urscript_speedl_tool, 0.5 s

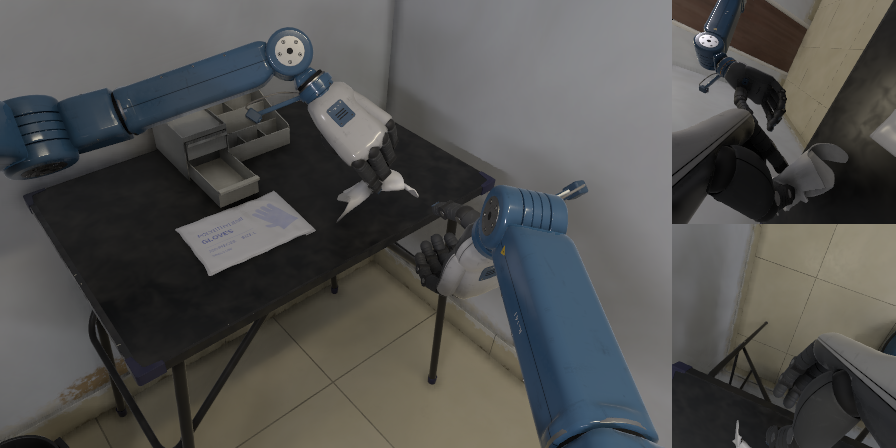R 198 612 716, -31 29 90, 19 95 -24, 36, tips 15 24 176, 30 84 178, 6 79 178, -17 82 173, -39 88 155. L 81 610 854, 42 88 21, -53 5 85, 0, tips 15 -50 175, 24 -74 177, 9 -64 89, -15 -61 79, -31 -60 72. Camera 683, 1 64 77, 100 -2 0

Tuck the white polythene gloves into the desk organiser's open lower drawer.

speedl(in_tool([0.000, 0.000, 0.000, 0.00, 0.00, 0.00]), a=5) # right
rq_move(188) # right
set_thumb([0.000, 0.000, 0.000]) # right
set_index([0.000, 0.000, 0.000]) # right
set_middle([0.000, 0.000, 0.000]) # right
set_ring([0.000, 0.000, 0.000]) # right
set_little([0.000, 0.000, 0.000]) # right
speedl(in_tool([0.021, 0.046, -0.076, -0.04, -0.10, -0.68]), a=5) # left
rq_move(254) # left
set_thumb([0.002, -0.017, -0.008]) # left
set_index([0.004, 0.016, -0.008]) # left
set_middle([0.000, -0.001, 0.000]) # left
set_ring([0.000, 0.000, 0.000]) # left
set_little([0.000, 0.000, 0.000]) # left
